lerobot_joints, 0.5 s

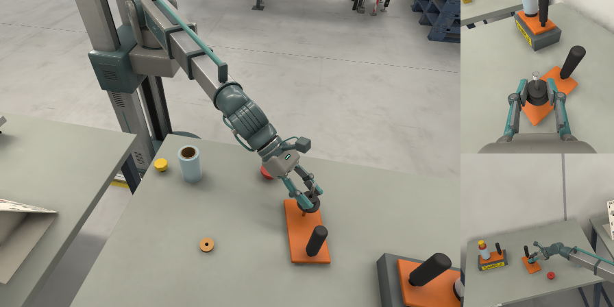R joints 49 89 133 149 30 -39 143, 700 -648 99, 74 -37 -56, -45 -89 0, 35. Torso joints 599. Camera 603 -1052 644, -16 66 -73, 97 22 0
{"j1.pos": 49.4, "j2.pos": 89.1, "j3.pos": 132.8, "j4.pos": 149.2, "j5.pos": 29.8, "j6.pos": -39.5, "j7.pos": 143.0, "grip.pos": 36, "t1.pos": 599.5}

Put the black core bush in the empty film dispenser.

{"j1.pos": 49.4, "j2.pos": 84.9, "j3.pos": 134.4, "j4.pos": 150.5, "j5.pos": 32.4, "j6.pos": -36.0, "j7.pos": 139.6, "grip.pos": 28, "t1.pos": 599.5}
